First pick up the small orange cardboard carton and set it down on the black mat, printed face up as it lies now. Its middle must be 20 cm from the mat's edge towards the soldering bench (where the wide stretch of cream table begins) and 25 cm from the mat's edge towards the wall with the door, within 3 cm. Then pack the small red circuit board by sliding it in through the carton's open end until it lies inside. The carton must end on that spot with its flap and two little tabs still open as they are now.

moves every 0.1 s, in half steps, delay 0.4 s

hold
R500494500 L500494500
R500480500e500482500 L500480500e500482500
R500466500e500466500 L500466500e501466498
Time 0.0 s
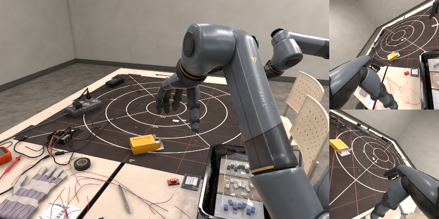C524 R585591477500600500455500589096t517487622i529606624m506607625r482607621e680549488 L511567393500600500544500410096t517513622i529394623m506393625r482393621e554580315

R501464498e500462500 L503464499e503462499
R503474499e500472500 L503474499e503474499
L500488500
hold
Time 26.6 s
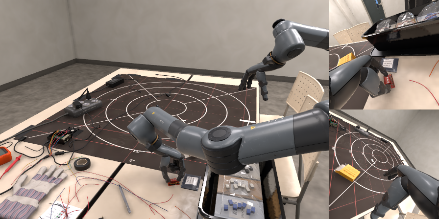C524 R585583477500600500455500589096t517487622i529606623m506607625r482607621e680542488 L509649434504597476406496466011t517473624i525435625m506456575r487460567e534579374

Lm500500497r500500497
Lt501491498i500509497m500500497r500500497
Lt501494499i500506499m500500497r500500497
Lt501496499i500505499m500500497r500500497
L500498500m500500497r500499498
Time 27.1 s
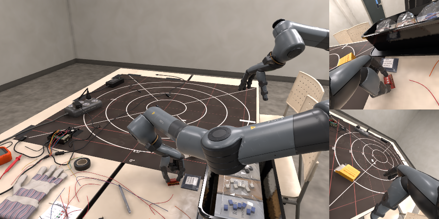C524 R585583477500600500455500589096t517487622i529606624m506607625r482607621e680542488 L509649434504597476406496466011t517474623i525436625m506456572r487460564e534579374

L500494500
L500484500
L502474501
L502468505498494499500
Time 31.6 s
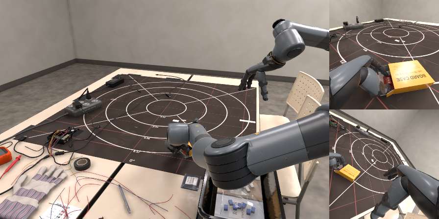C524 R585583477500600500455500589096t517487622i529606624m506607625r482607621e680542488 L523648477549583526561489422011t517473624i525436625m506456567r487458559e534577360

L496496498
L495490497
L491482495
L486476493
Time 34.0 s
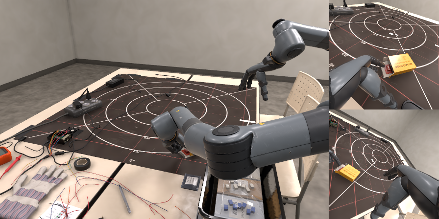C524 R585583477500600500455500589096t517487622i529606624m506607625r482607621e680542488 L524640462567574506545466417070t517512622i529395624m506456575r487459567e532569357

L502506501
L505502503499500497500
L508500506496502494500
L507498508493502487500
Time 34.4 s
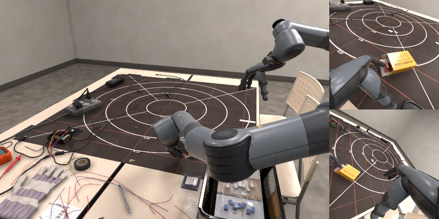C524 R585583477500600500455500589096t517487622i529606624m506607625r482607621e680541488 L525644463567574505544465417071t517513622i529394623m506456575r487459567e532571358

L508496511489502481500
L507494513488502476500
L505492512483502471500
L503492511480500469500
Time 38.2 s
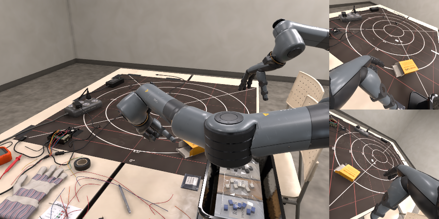C524 R585583477500600500455500589096t517487622i529606624m506607625r482607621e680541488 L502618451570571503541462417071t517513622i529395623m506456575r487459567e531561357

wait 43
L507508513
L516518526
L522526536501500503500
L526530545503498504500e499512520
L531534550501498503500
L531536550501498503500
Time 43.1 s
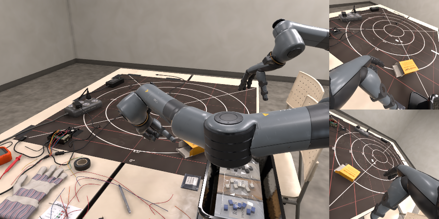C524 R585583477500600500455500589096t517487622i529606624m506607625r482607621e680541488 L503619453571571503541462417071t517513622i529395623m506456575r487459567e531563359

L532538552501498503500
L530536551503496504500
L528534546
L525532538501498503500
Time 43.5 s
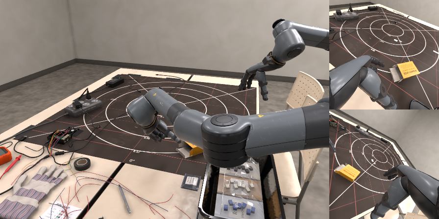C524 R585583477500600500455500589096t517487622i529606624m506607625r482607621e680541488 L508625461569572504542463417071t517513622i529395623m506456575r487459567e531565363

L520530526
L518530514
L516528508
L513526505
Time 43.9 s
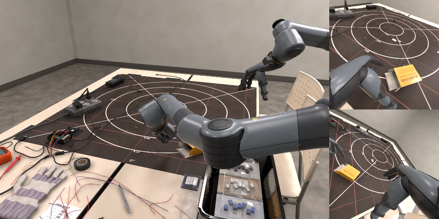C524 R585583477500600500455500589096t517487622i529606624m506607625r482607621e680541488 L515633472568573505544465418071t517513622i529395623m506456575r487459567e532571369

L512520502
L510514498
L508506493
L508500488
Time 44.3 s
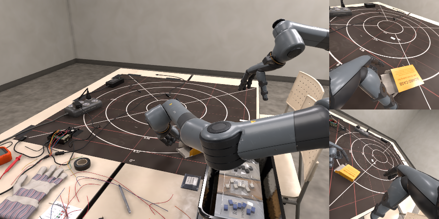C524 R585583477500600500455500589096t517487622i529606624m506607625r482607621e680541488 L519639476567574506545465418071t517513622i529395623m506456575r487459567e533575372

L505498489
L505500491
hold
hold
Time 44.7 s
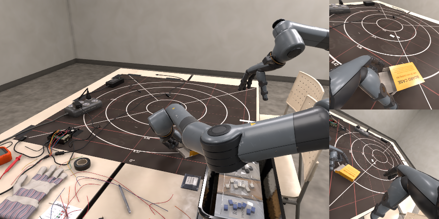C524 R585583477500600500455500589096t517487622i529606624m506607625r482607621e680541488 L521643476567574506545465418071t517513622i529395623m506456575r487459567e533576372

hold
L498498504
L493496505
L484486505
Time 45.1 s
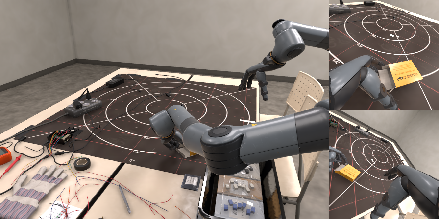C524 R585583477500600500455500589096t517487622i529606623m506607625r482607621e680541488 L522642474567574506545466418071t517513622i529395623m506456575r487459567e533575369

L475474501
L469464491
L462454478
L456446459e490464475
L456444441
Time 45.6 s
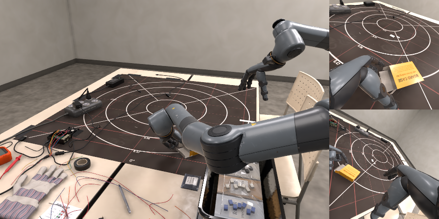C524 R585583477500600500455500589096t517487622i529606623m506607625r482607621e680541488 L520641475567574506545465418071t517513622i529395623m506456575r487459567e533575371

L455442430
L454444427
L463454441500502500500
L475468458
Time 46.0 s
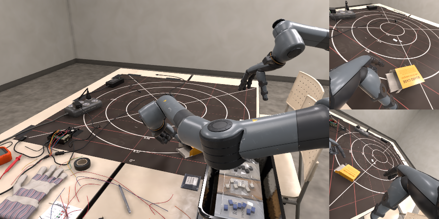C524 R585583477500600500455500589096t517487622i529606624m506607625r482607621e680542488 L512632470567574506545465418071t517513622i529395623m506456575r487459567e531570368

L488484480
L496496495
L500500500
hold
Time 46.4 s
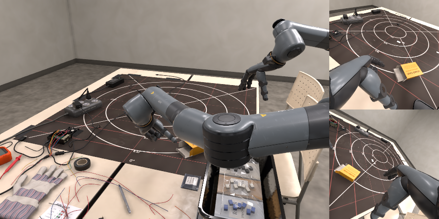C524 R585583477500600500455500589096t517487622i529606624m506607625r482607621e680542488 L502621456567574506545466418071t517513622i529395623m506456575r487459567e531562359

hold
hold
hold
hold
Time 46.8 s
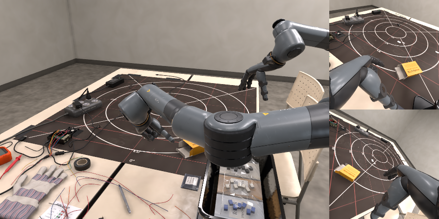C524 R585583477500600500455500589096t517487622i529606624m506607625r482607621e680542488 L501619453567574506545466418071t517513622i529395623m506456575r487459567e531561357

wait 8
L511510513
L523524530
L535536545
L543544556
L548548560
L547548558
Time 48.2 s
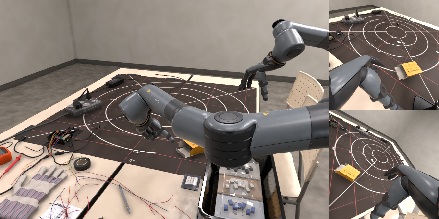C524 R585583477500600500455500589096t517487622i529606624m506607625r482607621e680542488 L501619454567574506545465418071t517513622i529395623m506456575r487459567e531561358

L543546551e505520530
L539542543e504516527
L528538528e506520519
L521536515
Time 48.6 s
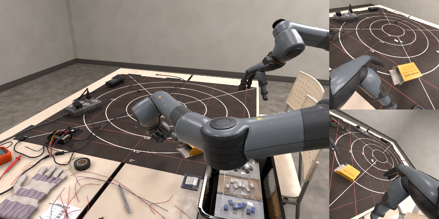C524 R585583477500600500455500589096t517487622i529606624m506607625r482607621e680542488 L510628465567574505545465417071t517513622i529395623m506456575r487459567e531568364

L517530506500498500500
L517524502
L513514496
L510506489
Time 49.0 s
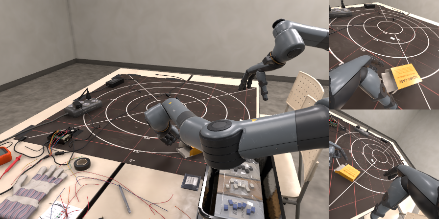C524 R585583477500600500455500589096t517487622i529606624m506607625r482607621e680541488 L519638474567574505544465417071t517513622i529395623m506456575r487459567e532573371

L505500489
L505498491
hold
hold
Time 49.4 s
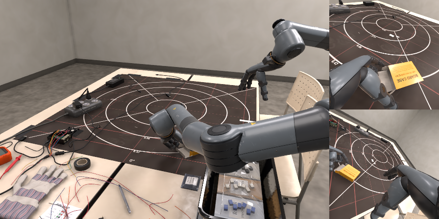C524 R585583477500600500455500589096t517487622i529606624m506607625r482607621e680541488 L522643475567574506545465418071t517513622i529395623m506456575r487459567e533575370

hold
L500500500
hold
hold
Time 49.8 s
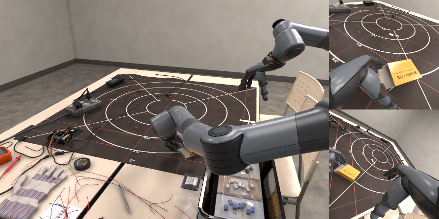C524 R585583477500600500455500589096t517487622i529606624m506607625r482607621e680541488 L523643473567574506545466418071t517513622i529395623m506456575r487459567e533575368

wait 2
L496498503
L490494506
L482482504
L472470497
L464458486
L461452475
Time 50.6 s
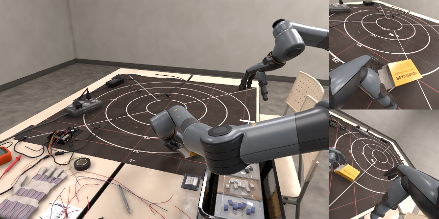C524 R585583477500600500455500589096t517487622i529606624m506607625r482607621e680541488 L522643474567574506545465418071t517513622i529395623m506456575r487459567e533575369

L457446457
L452444440
L451442430
L453444431500502500500
